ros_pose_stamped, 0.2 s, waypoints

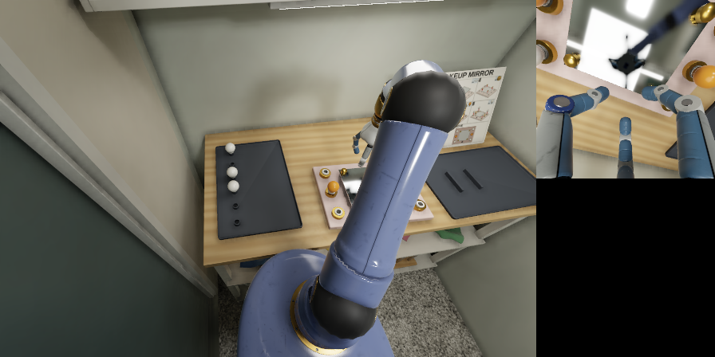R 492 -269 118, 1 -1 -100, 15 99 0, 50, tips 0 -33 147, 29 16 146, -29 16 146. Base. Camera 13 140 706, 59 -9 -80, -15 -99 0
pose: {position: {x: 0.4924, y: -0.2686, z: 0.1180}, orientation: {x: 0.075, y: 0.997, z: -0.002, w: 0.003}}
gripper: {position: 0.0504}
thumb: {thumb_x: 0.0000, thumb_y: -0.0333, thumb_z: 0.1467}
index: {index_x: 0.0289, index_y: 0.0162, index_z: 0.1463}
middle: {middle_x: -0.0288, middle_y: 0.0164, middle_z: 0.1465}
base: {forward: 0.0000, left: 0.0000, turn_left: 0.000}

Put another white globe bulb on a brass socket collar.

pose: {position: {x: 0.4904, y: -0.1198, z: 0.1174}, orientation: {x: 0.062, y: 0.998, z: 0.003, w: -0.002}}
gripper: {position: 0.0506}
thumb: {thumb_x: 0.0000, thumb_y: -0.0326, thumb_z: 0.1466}
index: {index_x: 0.0293, index_y: 0.0164, index_z: 0.1462}
middle: {middle_x: -0.0290, middle_y: 0.0164, middle_z: 0.1464}
base: {forward: 0.0000, left: 0.0004, turn_left: 0.000}
